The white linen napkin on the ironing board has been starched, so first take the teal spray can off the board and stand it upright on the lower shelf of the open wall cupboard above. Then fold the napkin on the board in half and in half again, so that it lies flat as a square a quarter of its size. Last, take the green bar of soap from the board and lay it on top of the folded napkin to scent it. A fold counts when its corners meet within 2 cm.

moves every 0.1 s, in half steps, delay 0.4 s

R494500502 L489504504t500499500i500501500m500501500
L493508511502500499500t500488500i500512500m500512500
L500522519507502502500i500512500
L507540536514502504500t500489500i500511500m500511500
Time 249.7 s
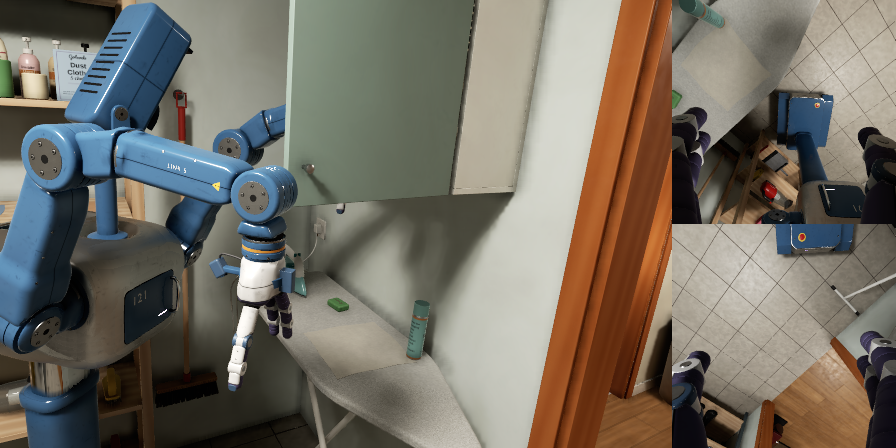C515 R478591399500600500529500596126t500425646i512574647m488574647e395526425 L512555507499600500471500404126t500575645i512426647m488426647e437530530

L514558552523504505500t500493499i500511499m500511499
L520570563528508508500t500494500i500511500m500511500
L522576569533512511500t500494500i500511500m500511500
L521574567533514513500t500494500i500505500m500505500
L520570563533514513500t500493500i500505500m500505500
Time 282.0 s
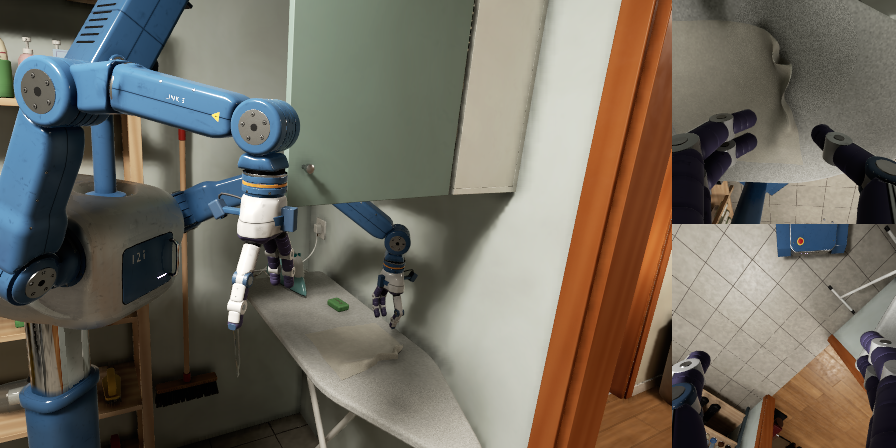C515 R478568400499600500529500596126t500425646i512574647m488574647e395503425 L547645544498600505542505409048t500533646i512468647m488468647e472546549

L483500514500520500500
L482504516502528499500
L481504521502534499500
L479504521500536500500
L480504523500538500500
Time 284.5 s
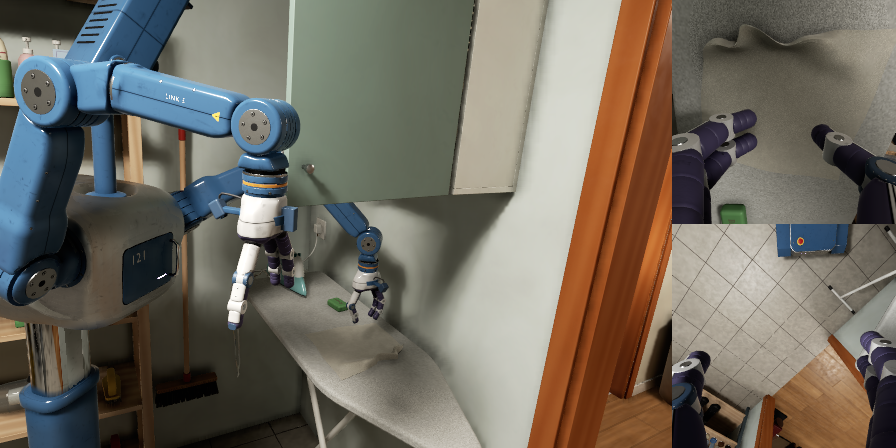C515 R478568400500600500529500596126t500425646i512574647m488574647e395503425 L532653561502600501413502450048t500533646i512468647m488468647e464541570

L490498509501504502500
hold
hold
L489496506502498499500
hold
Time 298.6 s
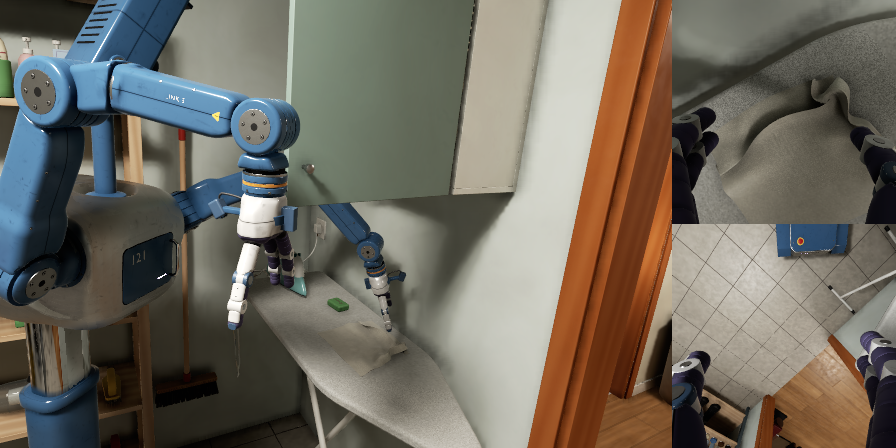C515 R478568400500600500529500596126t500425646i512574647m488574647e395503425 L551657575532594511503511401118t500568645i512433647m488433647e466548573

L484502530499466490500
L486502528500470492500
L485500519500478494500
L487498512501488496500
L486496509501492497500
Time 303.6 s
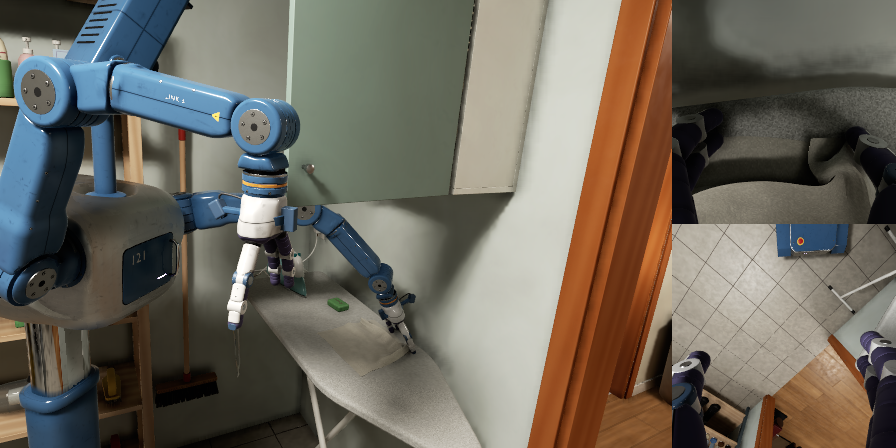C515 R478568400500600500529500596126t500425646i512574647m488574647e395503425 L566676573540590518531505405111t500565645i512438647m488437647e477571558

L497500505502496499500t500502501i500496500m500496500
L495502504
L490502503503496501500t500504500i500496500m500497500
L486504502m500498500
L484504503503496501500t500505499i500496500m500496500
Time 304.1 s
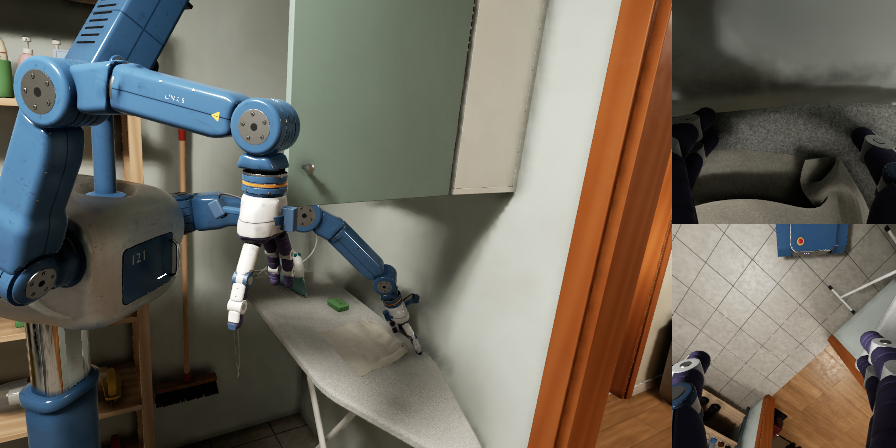C515 R478568400500600500529500596126t500425646i512574647m488574647e395503425 L570677574541589519534504406120t500569645i512433647m488432646e477575556

L482504503503496501500
L478504503t500502500
Lt500499501
hold
hold
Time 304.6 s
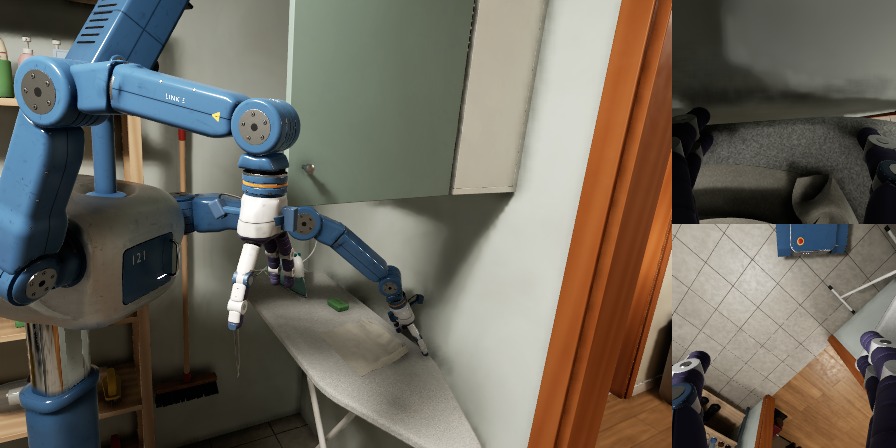C515 R478568400500600500529500596126t500425646i512574647m488574647e395503425 L574677573541589520537504407126t500575645i512427647m488427646e477580554

hold
L468482504501498502500t500487500i500512500m500513500
L464462507
L453462525501496504500t500489500i500511500m500511500
L437476541500494508500t500493499i500510499m500511499
L433486546499494511500t500494500i500504500m500505500
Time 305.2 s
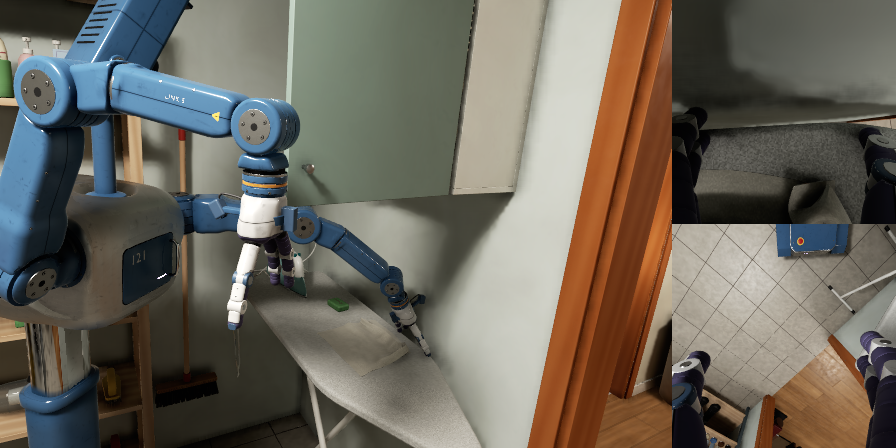C515 R478568400499600500529500596126t500425646i512574647m488574647e395503425 L574675573542588521537504407126t500573646i512429647m488429647e477578554

L437488547497494511500t500494500i500504500m500505500
L438494536495494516500t500498501i500503501m500503501
L438498522492494521500t500490502i500513501m500513501
L449510510491494519500t500499500i500503500m500502500
L465520503495496512500t500498499
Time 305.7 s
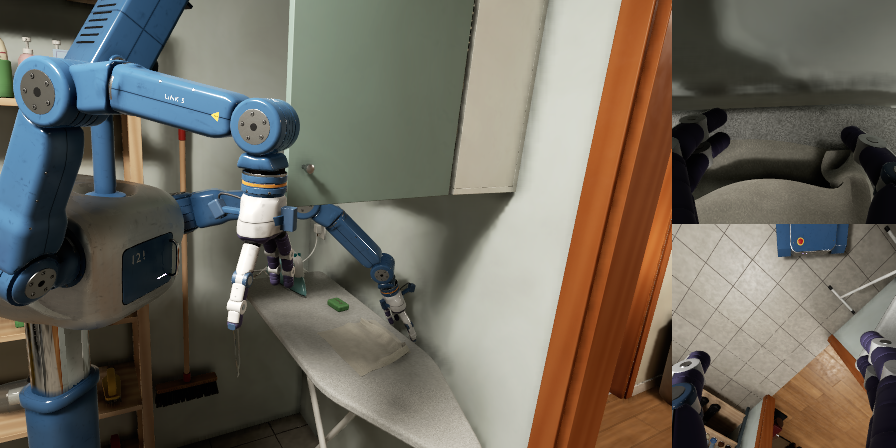C515 R478568400500600500529500596126t500425646i512574647m488574647e395503425 L563670581535591520540504408097t500558646i512443647m488444647e474565564

L478522503t500490499i500507500m500506500
L484516503501498502500t500500499i500498499m500498499
L487508504
hold
Li500497500m500497500
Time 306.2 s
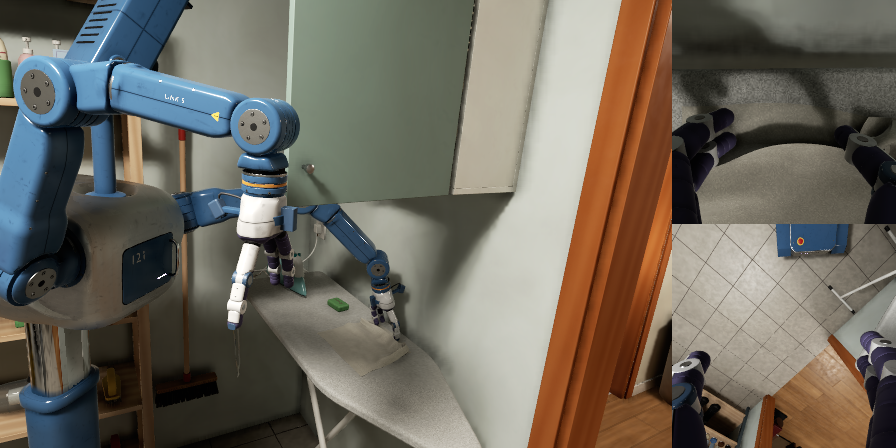C515 R478568400500600500529500596126t500425646i512574647m488574647e395503425 L554674583523596515542504409086t500552646i512449647m488449647e474566566

Lt500502500
hold
hold
hold
L489496506
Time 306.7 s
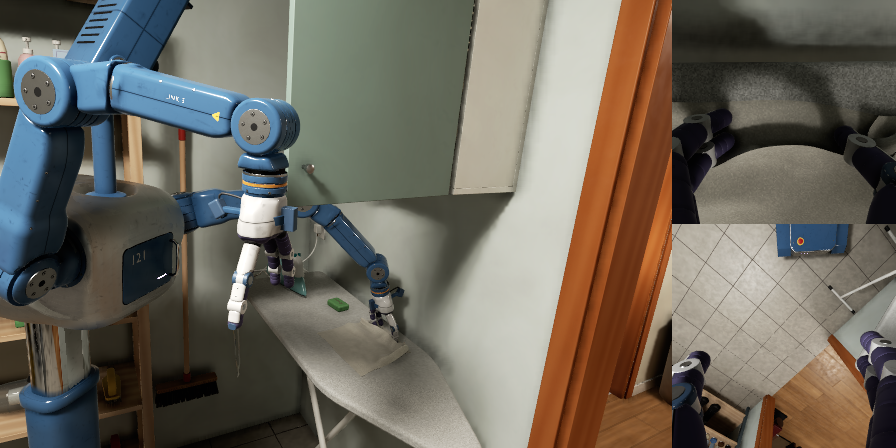C515 R478568400500600500529500596126t500425646i512574647m488574647e395503425 L554676583522596514542504409090t500554646i512447647m488447646e474567566

L490498507
L490498507
L490500507
hold
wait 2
L490502507
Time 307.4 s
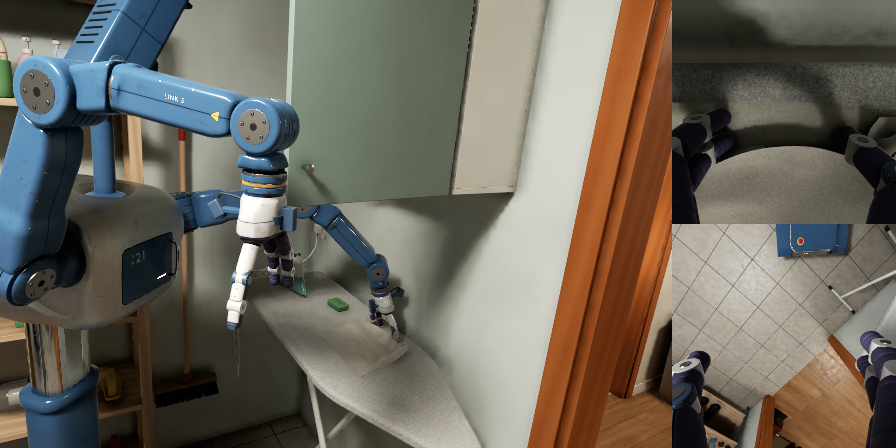C515 R478568399500600500529500596126t500425646i512574647m488574647e395503425 L554676583523596514542503409091t500555646i512447647m488447646e474568566

hold
hold
Lt500499500
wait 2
L492500509502500499500
L497500511503500497500
L502500512505500494500
L502500512506500494500
L502498512506500494500m500501501
L502498512505502494500
L502498512506502494500
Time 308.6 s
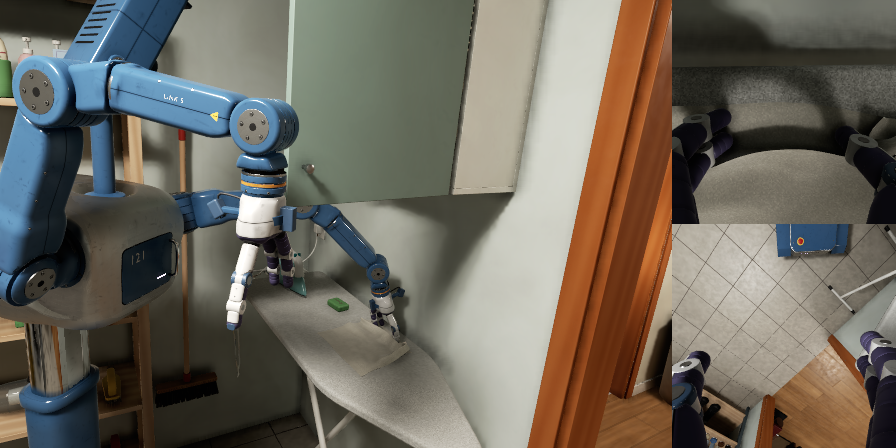C515 R478568399500600500529500596126t500425646i512574647m488574647e395503425 L555676583525596515541503409091t500554645i512447647m488446646e474568566

L502498512506500494500
L502496512505500494500
L502496512505500494500m500502500
L499496511506500492500t500501500
L499496511506500492500
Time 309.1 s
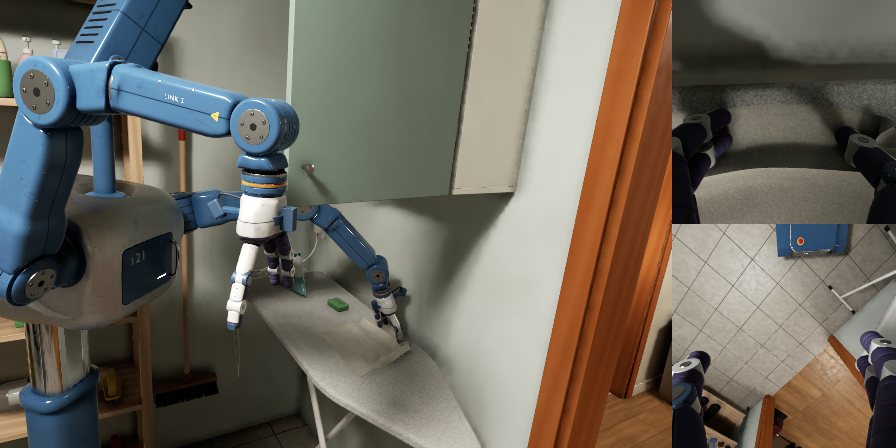C515 R478568399500600500529500596126t500425646i512574647m488574647e395503425 L558676585530594518539505408090t500554645i512447647m488446647e474569565

L499496511505500494500
L499494509505500494500
L499494511504500492500
L499494511506502492500
L497494509
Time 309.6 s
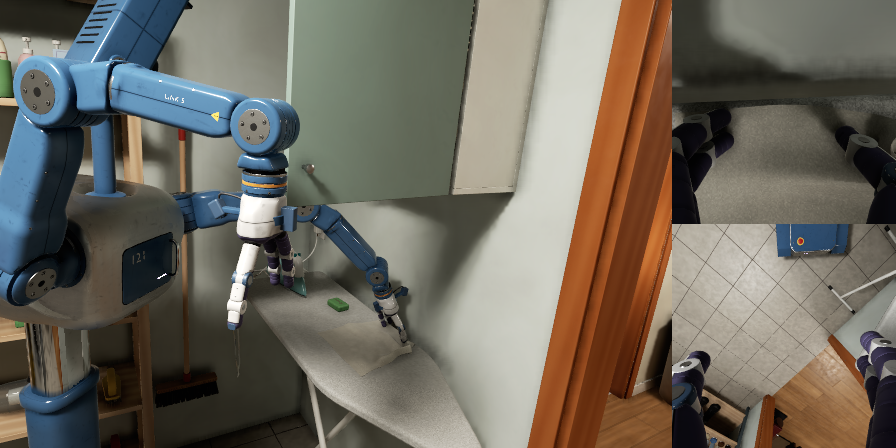C515 R478568400500600500529500596126t500425646i512574647m488574647e395503425 L561676586535591520538505408091t500555645i512447647m488447647e475570565

Lm500499500
Lt500499500
hold
hold
hold
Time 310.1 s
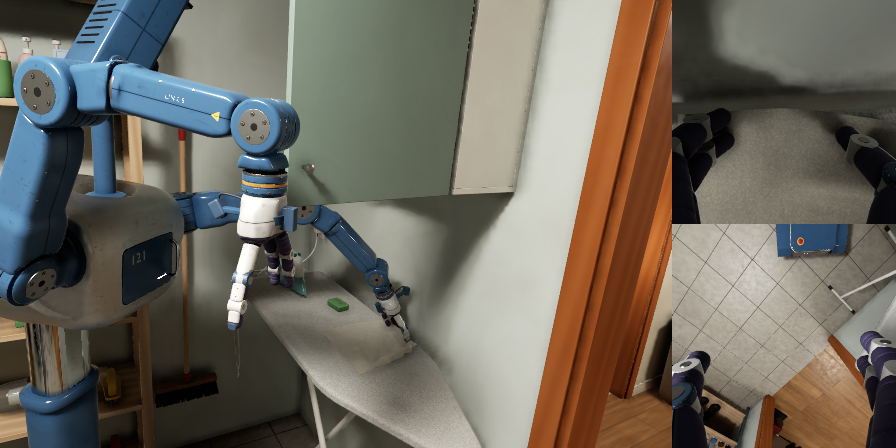C515 R478568400500600500529500596126t500425646i512574647m488574647e395503425 L564676587540589521537506407090t500555645i512447647m488448647e475571565

hold
L484478503
L481460500
L480446490500496500500
L479444473499494503500
L481454452497492505500
L483472434495492506500
L485482425494490506500
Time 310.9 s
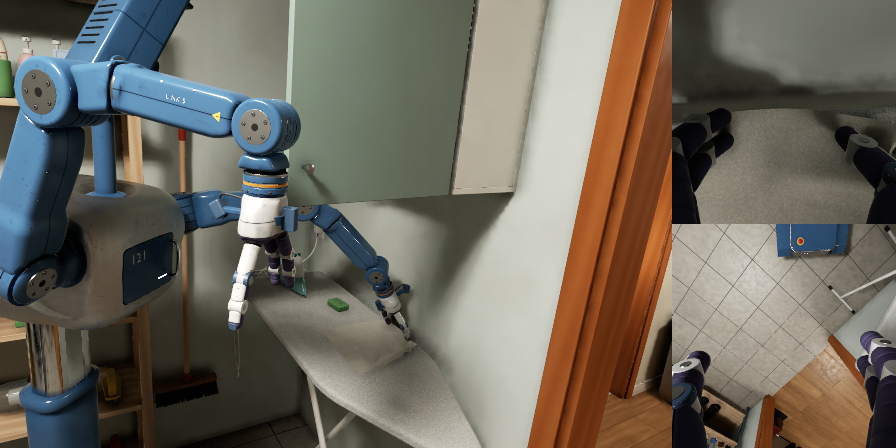C515 R478568400499600500529500596126t500425646i512574647m488574647e395503425 L564672586540589521537505407090t500554645i512447647m488447647e474565566

L487482424494490506500
L486484435494492506500
L486486450495492504500
L489488470497494503500
L489492487
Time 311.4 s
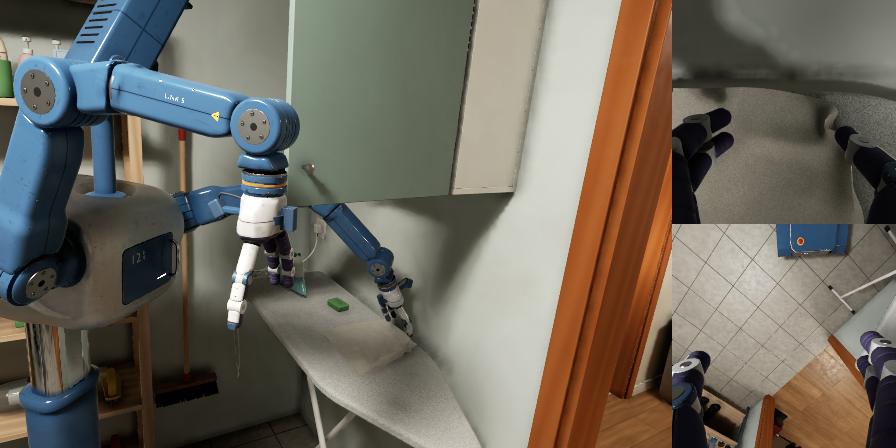C515 R478568400500600500529500596126t500425646i512574647m488574647e395503425 L562664570534592519543502410090t500554645i512447647m488447647e474557558

hold
L491496505
hold
hold
L487496511503504501500t500506500i500494500m500494500
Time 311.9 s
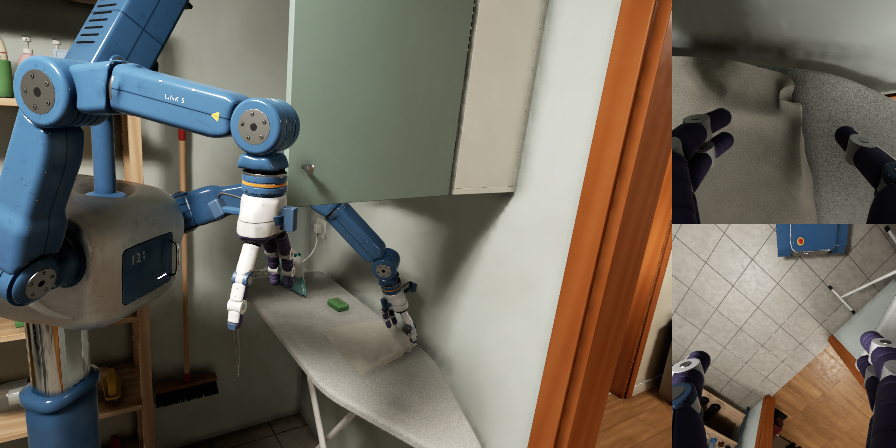C515 R478568400500600500529500596126t500425646i512574647m488574647e395503425 L561662559531594517547500412090t500554645i512447647m488447647e475556553

L484496516503510501500t500511500i500489500m500489500
L479498521501518504500
L474498525502524508500
L471498528504530507500
L468498531504534507500
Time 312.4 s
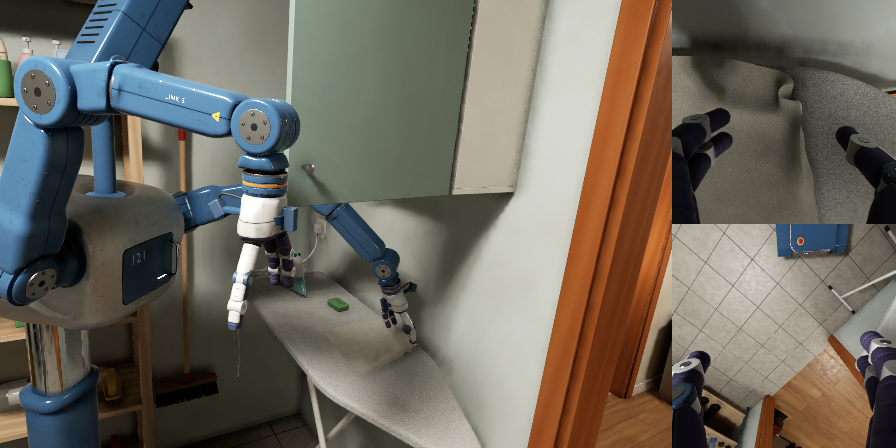C515 R478568399500600500529500596126t500425646i512574647m488574647e395503425 L561662560531594516543501410100t500559645i512442647m488442647e474555554

L468498533505534509500
L468498533505534509500
L468498531505534509500
L468498531505534509500
L468498531505534509500
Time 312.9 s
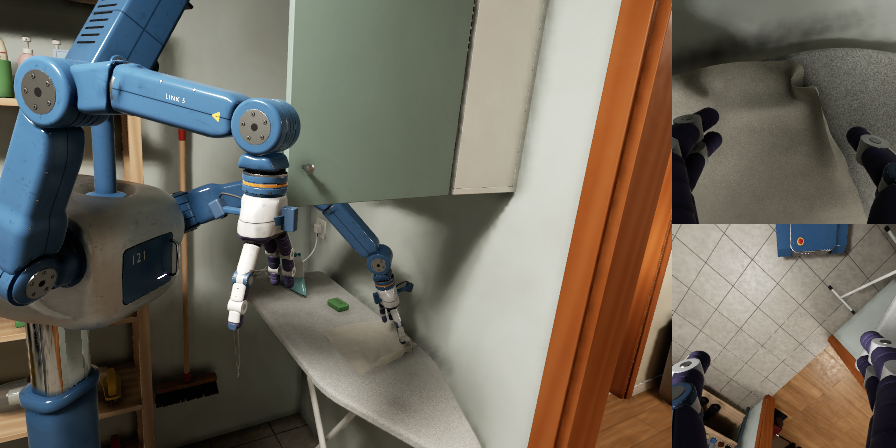C515 R478568400500600500529500596126t500425646i512574647m488574647e395503425 L555663565528596509515505401112t500565645i512436647m488436647e472554562

L468500531505534509500
L470498530505534509500
L468498531505536509500
L468498531505536509500
L468498531505534509500
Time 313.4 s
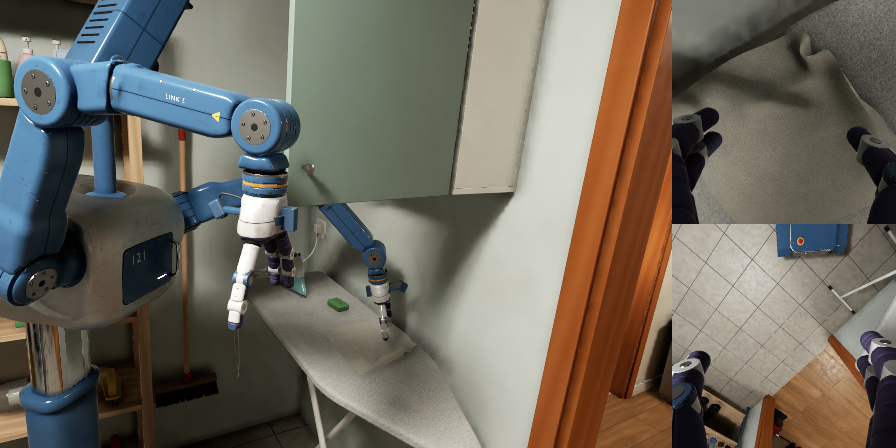C515 R478568400500600500529500596126t500425646i512574647m488574647e395503425 L549664572522597504483508402112t500565645i512436647m488436647e470553570

L468498531506534511500
L468496531506534511500
L468498531505536509500
L470498530505534509500
L468498531505534509500
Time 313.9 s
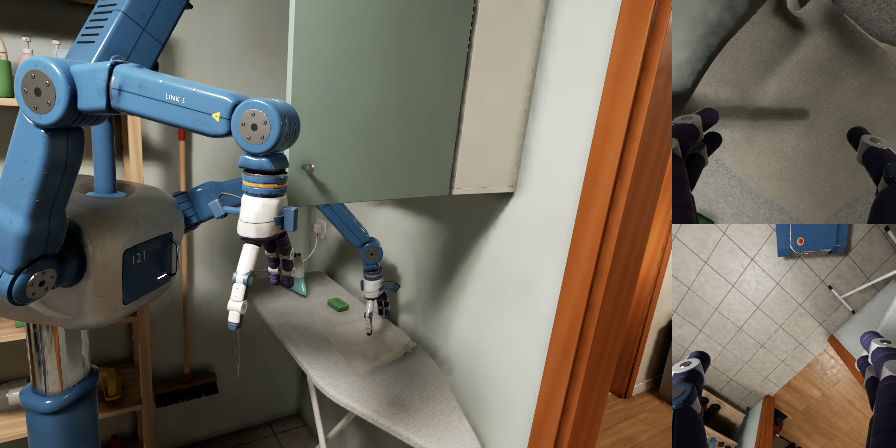C515 R478568400500600500529500596126t500425646i512574647m488574647e395503425 L543665578515599501450508413112t500565645i512436647m488436647e467554576

L467498529503534510500
L467500529503534510500
L468504531505532509500
L470516530504526507500
L473528527504518505500
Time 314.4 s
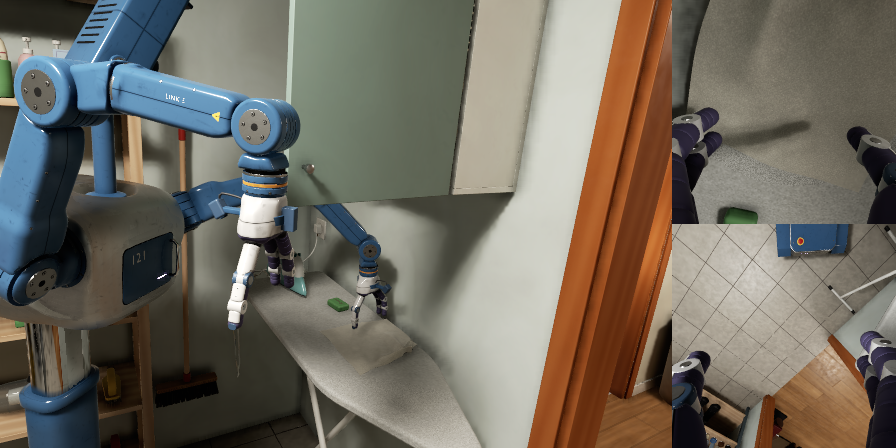C515 R478568400500600500529500596126t500425646i512574647m488574647e395503425 L537666585507600499424505435112t500565645i512436647m488436647e465555580

L479532521503510503500
L485530517
L487522512
L486512509
L487502506
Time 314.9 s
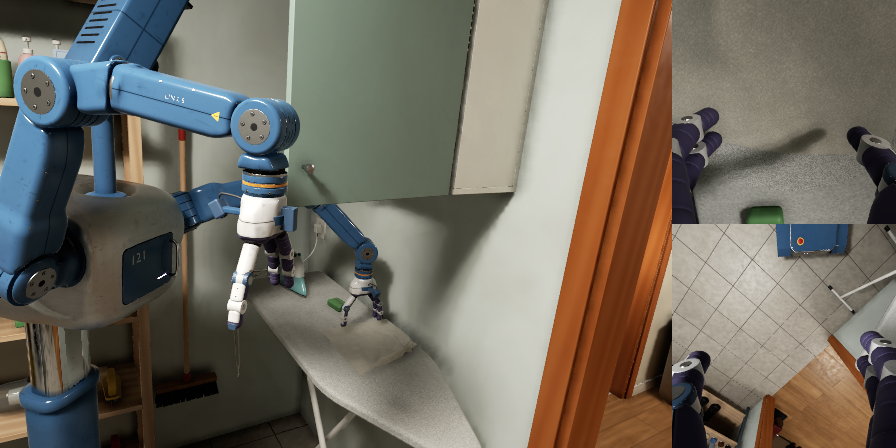C515 R478568400500600500529500596126t500425646i512574647m488574647e395503425 L533672591501600500412501453112t500565645i512436647m488436647e466560581

hold
hold
L491494505
hold
hold
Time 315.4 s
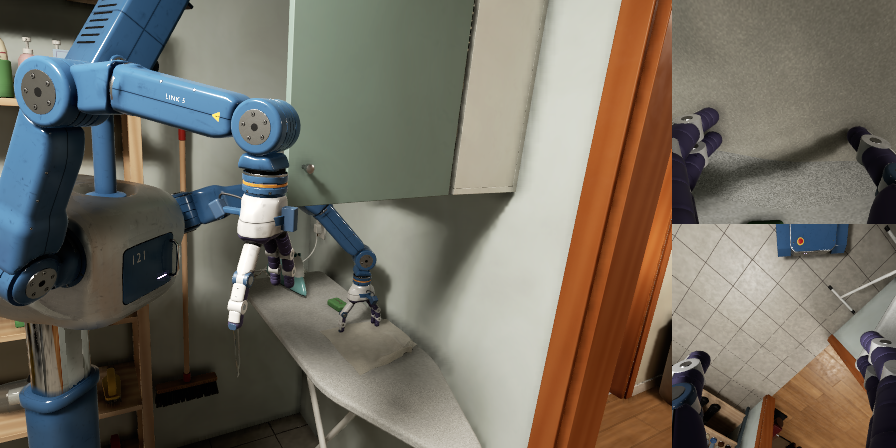C515 R478568400500600500529500596126t500425646i512574647m488574647e395503425 L532676592501600501411502453112t500565645i512436647m488436647e467563581

L489496506
L489498506
L489500506
L489500506
L489500506
hold
L488500508
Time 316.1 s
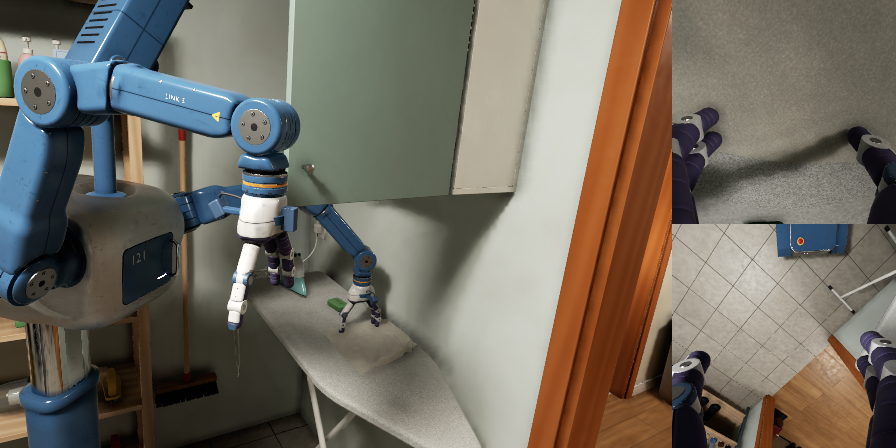C515 R478568400500600500529500596126t500425646i512574647m488574647e395503425 L532677592501600501412501453112t500565645i512436647m488436647e467564580

L487500511
L484500516
L483500520t500500501
L482500522
L479500526
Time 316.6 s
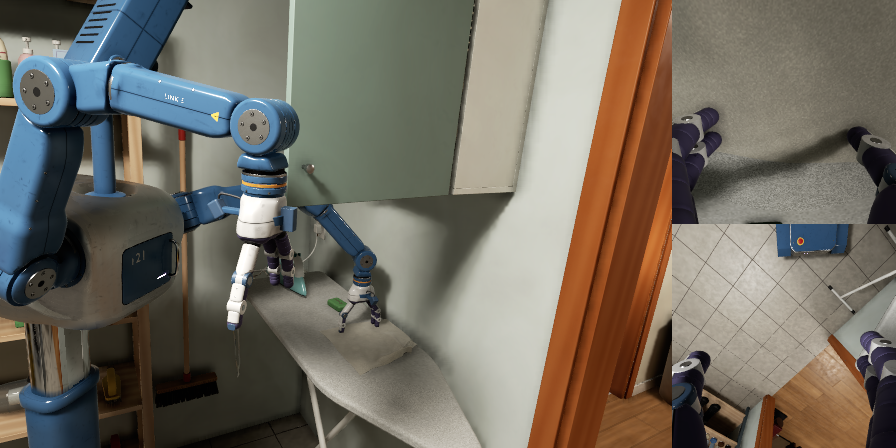C515 R478568399500600500529500596126t500425646i512574647m488574647e395503425 L532677592501600500412501453112t500565645i512436647m488436647e467564580

L477500526
L477500526
L479500526t500498501
L479500526
L479500527
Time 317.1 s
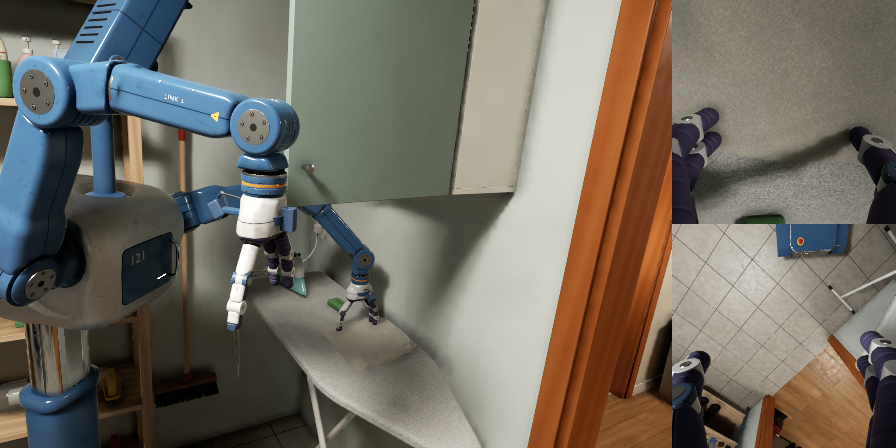C515 R478568399500600500529500596126t500425646i512574647m488574647e395503425 L530677596501600500412501453113t500566645i512436647m488436647e466564583

L477500528t500497501
L479500526
L480500523t500497500
L481500521t500497500
L483500518t500497500
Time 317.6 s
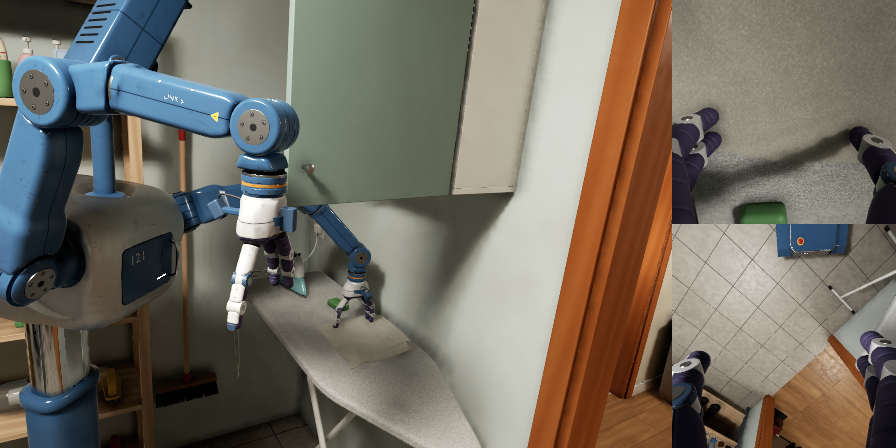C515 R478568399500600500529500596126t500425646i512574647m488574647e395503425 L527677601501600500412501453113t500566646i512436647m488436647e463564587

hold
hold
Lt500497501
hold
Lm500501500
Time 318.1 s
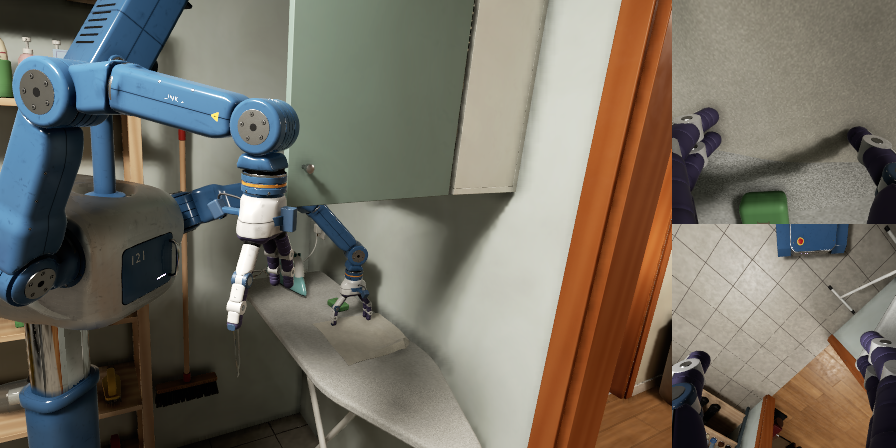C515 R478568399500600500529500596126t500425646i512574647m488574647e395503425 L526677604501600500412501453112t500565645i512436647m488436647e462564589

hold
L489492506
L490478503
L493462498
L503446484503494497500t500501500
L518440469504486492500t500502500
L535456451507478487500
L552480438510472484500
L559494429509468482500
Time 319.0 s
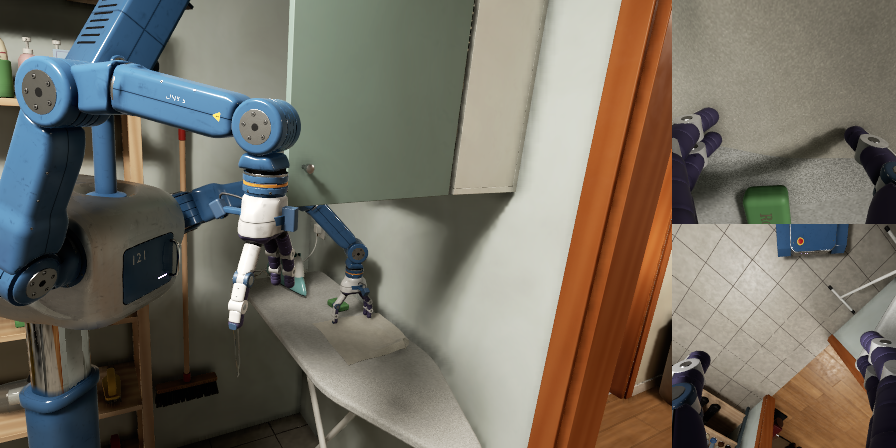C515 R478568400499600500529500596126t500425646i512574647m488574647e395503425 L527673603502600501412502453109t500563646i512436647m488436647e460560590

L563496428509468481500
L560496431509468481500
L561496428509468481500
L561494428509468481500
L558494431509470481500
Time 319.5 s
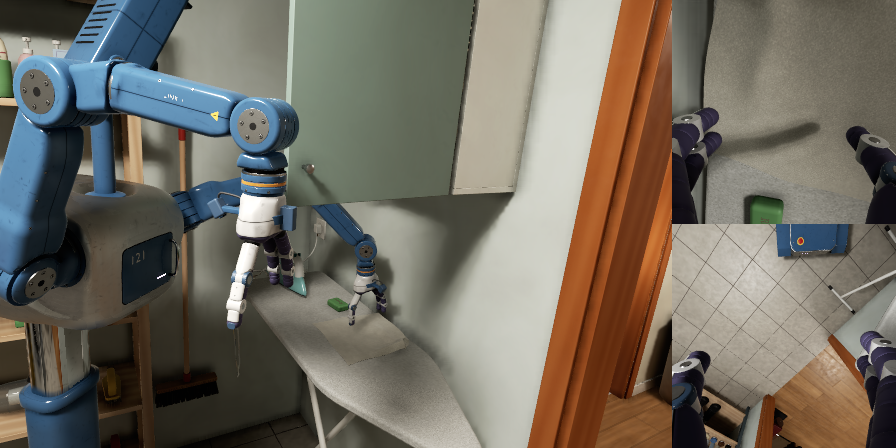C515 R478568400500600500529500596126t500425646i512574647m488574647e395503425 L542666587514599509426516435111t500565646i512436647m488436647e468556576

L547496443509474482500
L530500457507478487500
L511500474504486492500
L497498490503492495500
L490496501
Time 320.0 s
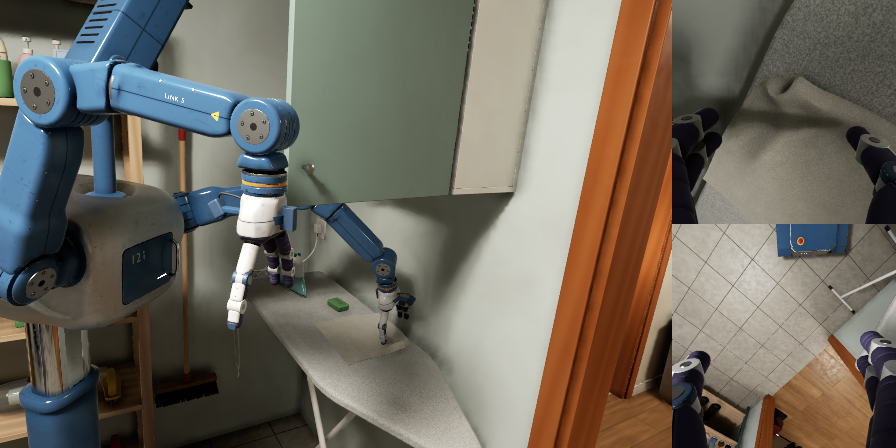C515 R478568400500600500529500596126t500425646i512574647m488574647e395503425 L561666568525594522450532420111t500565646i512436647m488436647e476562553

L485498505
hold
hold
L480502510500494500500t500494500i500505500m500506500
L479502513499488498500t500488500i500512500m500512500
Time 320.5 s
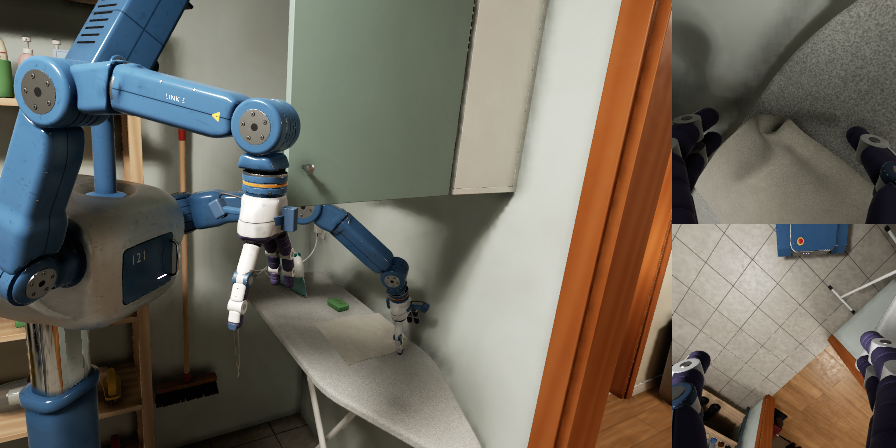C515 R478568400500600500529500596126t500425646i512574647m488574647e395503425 L566666562528592527459537416111t500565646i512436647m488436647e477566548

L478502517497480497500m500512500
L479500521496472493500t500492499i500511500m500512500
L481502525495466491500i500512500m500511500
L481502525493464492500t500496500i500505500m500505500
L481502525493464492500t500495500i500505500m500505500
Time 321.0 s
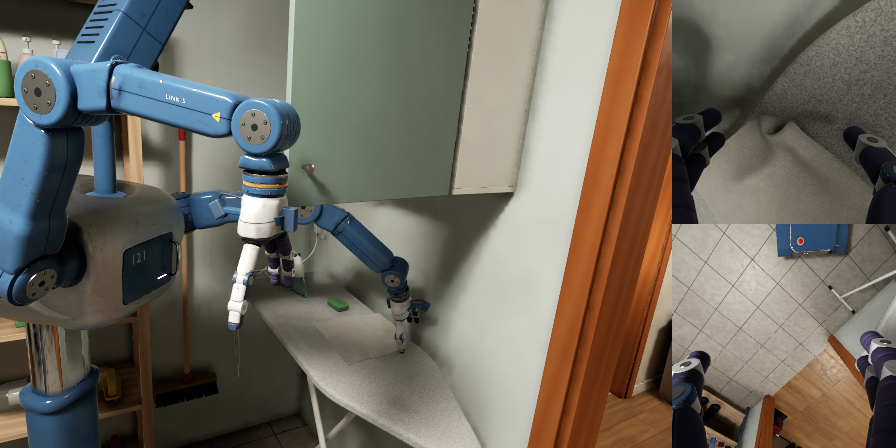C515 R478568400500600500529500596126t500425646i512574647m488574647e395503425 L566666563529592527465536414096t500557646i512443647m488444647e477566549

L481502525495464491500i500500499m500501500
L479502526495462491500t500495501i500508500m500508500
L477502526493462492500t500498500i500502500m500501500
L476504524493464492500t500497500
L476506524495464491500t500491499i500507500m500506500
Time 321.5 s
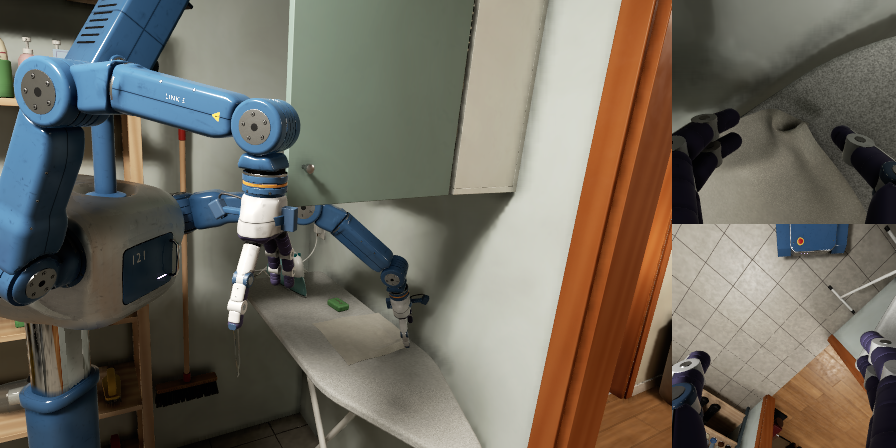C515 R478568400500600500529500596126t500425646i512574647m488574647e395503425 L567666568528591529496532405077t500549646i512454647m488455647e477567550

L476504522495464491500t500479497i500516498m500516498
L475502520496470493500t500501500i500499500m500499500
L474502517497478497500t500507500
L474504512497486499500
L475504508500492500500m500495500
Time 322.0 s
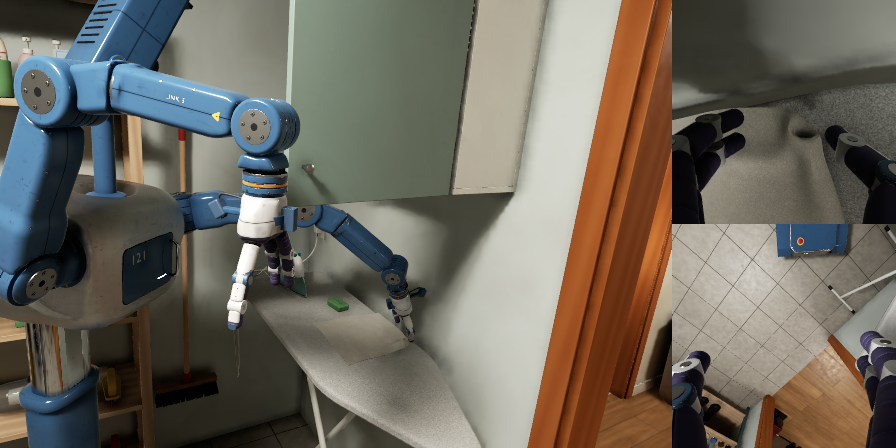C515 R478568400500600500529500596126t500425646i512574647m488574647e395503425 L567667574527591533530524408064t500541646i512460647m488460647e477570552

L473504506501494502500
hold
hold
hold
L471510507
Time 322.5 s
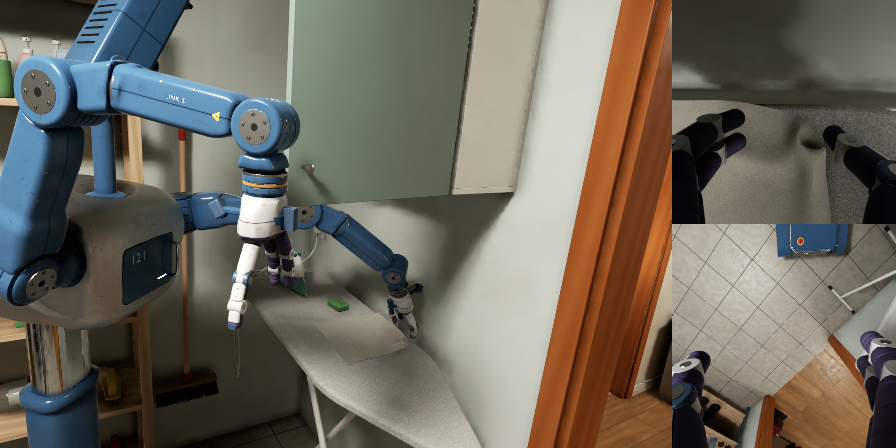C515 R478568400500600500529500596126t500425646i512574647m488574647e395503425 L567667576527590533545519413069t500544645i512458647m488458647e477571553

L468516512
L467522515503498501500
L468522512
L468518512
L470512511500500500500
L470508511
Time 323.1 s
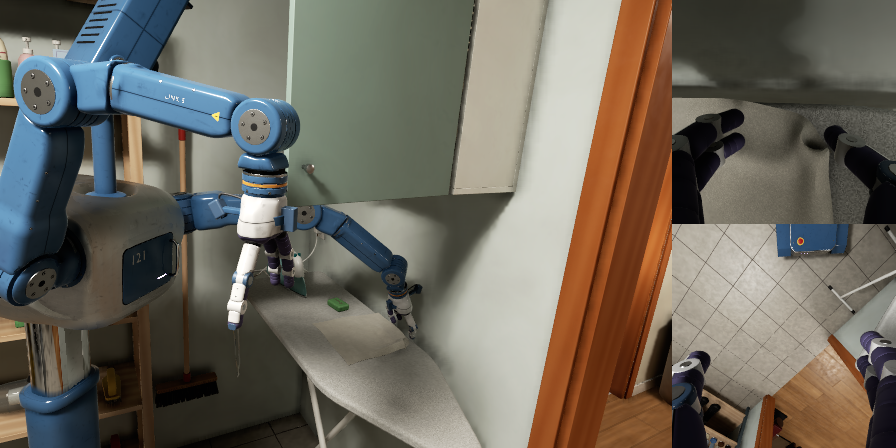C515 R478568400500600500529500596126t500425646i512574647m488574647e395503425 L566669577526591533545519413070t500544645i512458647m488457646e477572554

L474504512502498499500
hold
L483496505
hold
L485494505
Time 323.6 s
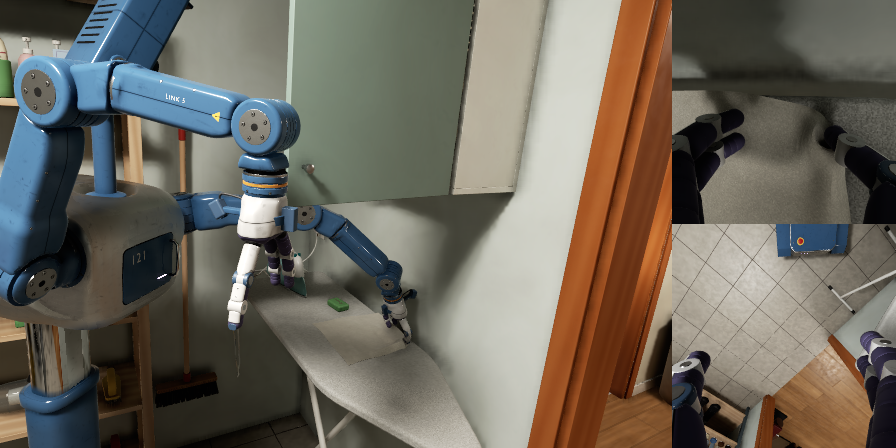C515 R478568400500600500529500596126t500425646i512574647m488574647e395503425 L563674579526591533545519413070t500544645i512458647m488457646e477572555

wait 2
L485494507
L485496507
L488498508
L488498508
L485500507
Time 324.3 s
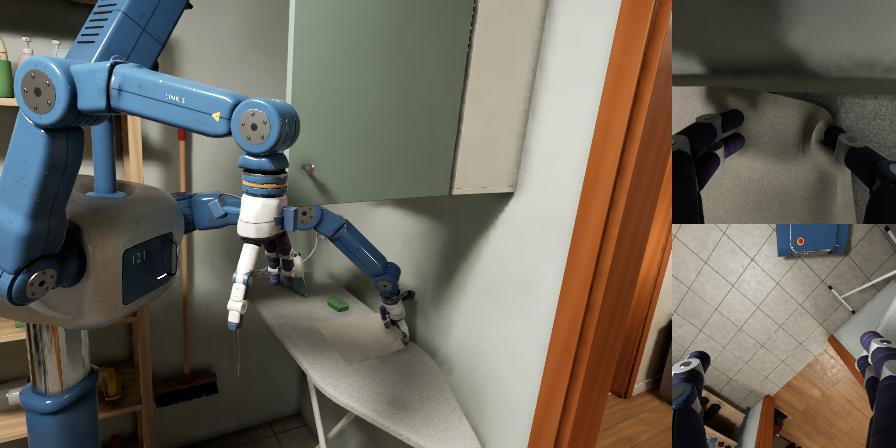C515 R478568400500600500529500596126t500425646i512574647m488574647e395503425 L562674580526591534546519413070t500544645i512458647m488457646e477572555

hold
L481502506
Lt500500501
hold
L481504506
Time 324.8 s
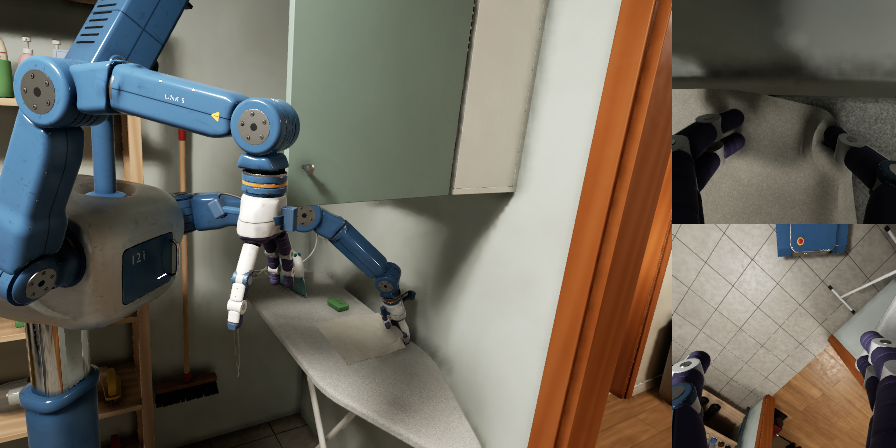C515 R478568400500600500529500596126t500425646i512574647m488574647e395503425 L563675580527590533546519413069t500544645i512458647m488457646e477573555

hold
Lt500501500
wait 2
Lt500502500
L481506506503500501500
L485506505504500499500
L484504503506500498500
L486504502t500503500
L488504502506498498500
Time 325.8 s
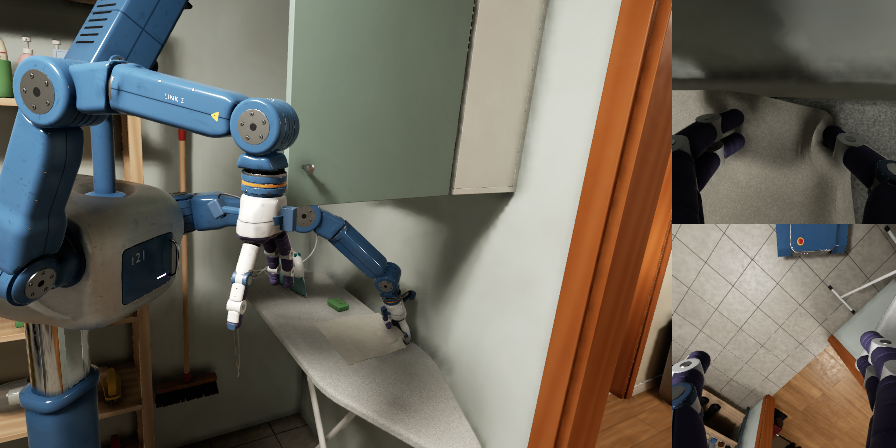C515 R478568400500600500529500596126t500425646i512574647m488574647e395503425 L563675580527590533546518413069t500543646i512458647m488457646e477574555

L488504502505500496500
L487504500505500496500
L490504501506500498500
L490504501506500498500t500503500
L487502500505500496500
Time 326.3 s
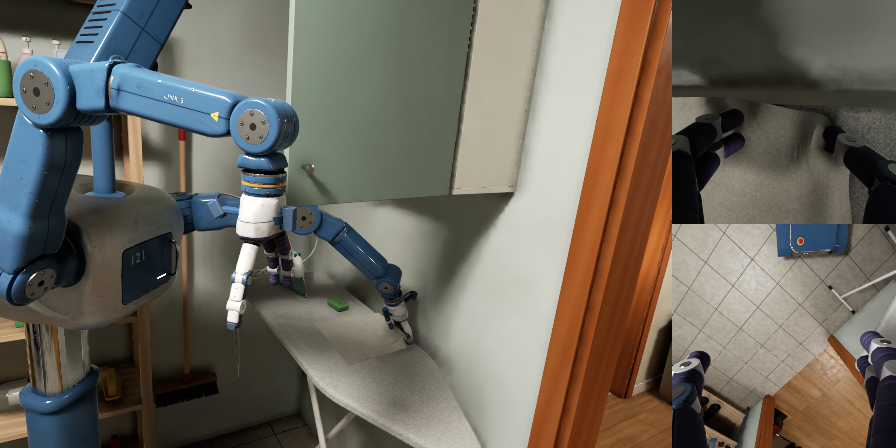C515 R478568400500600500529500596126t500425646i512574647m488574647e395503425 L566675580531588535546518413069t500543645i512458647m488457646e477575554

L485502500505498496500t500503501
L486502502506498498500t500504501
L486502502
L482504503504500501500
hold
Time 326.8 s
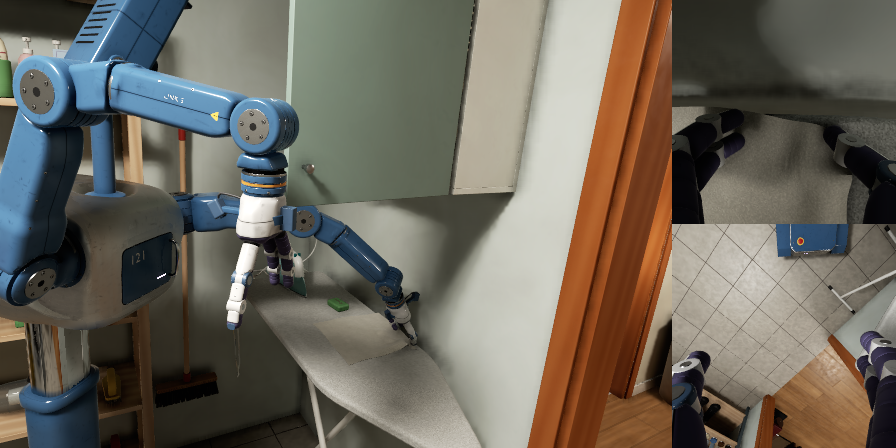C515 R478568400500600500529500596126t500425646i512574647m488574647e395503425 L568675579536586536546518413069t500543645i512458647m488457646e478576553

L474504504
Lt500502500
hold
L478486503503500501500t500516499i500487500m500487500
L471472503t500528498i500479500m500479500
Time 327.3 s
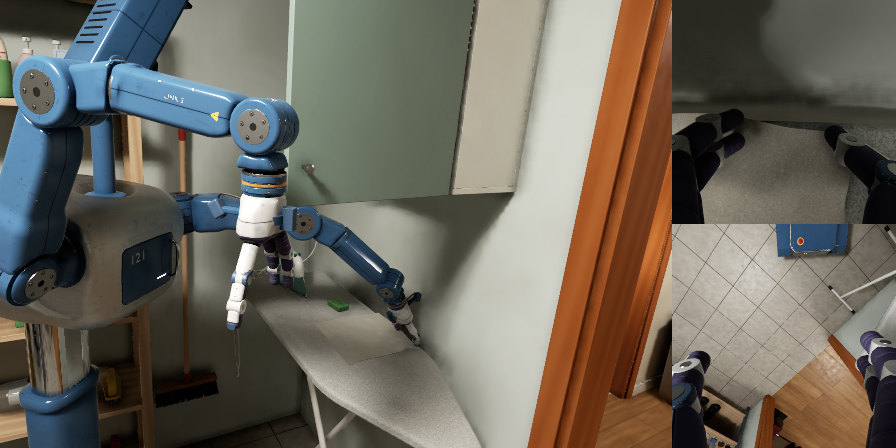C515 R478568400500600500529500596126t500425646i512574647m488574647e395503425 L570675578537585537545518413070t500545646i512458647m488457646e478578552

L466464500503506503500t500522498
L463464495502516506500t500508499
L466468492500528506500
L468480491500534508500t500497501
L468490493500536508500t500498501i500499500
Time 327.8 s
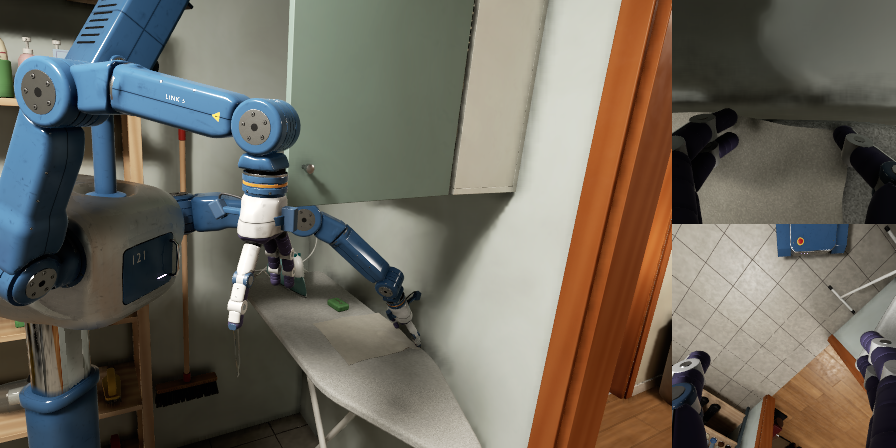C515 R478568400499600500529500596126t500425646i512574647m488574647e395503425 L569672578537585537545519412103t500564645i512443647m488443647e477571553

L470494493500538508500
L470494493500538508500
L470494491499536509500
L468494491499536509500
L470492491500538508500
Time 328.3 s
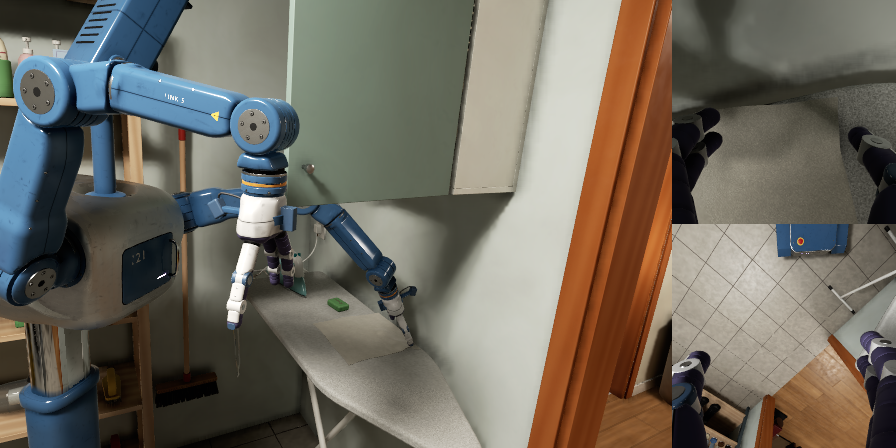C515 R478568400500600500529500596126t500425646i512574647m488574647e395503425 L564668574540588525516520403112t500566645i512437647m488437647e475561559

L472494492500538508500
L472494492500536508500
L472494492500536508500
L472494492501538510500
L474494491501538510500
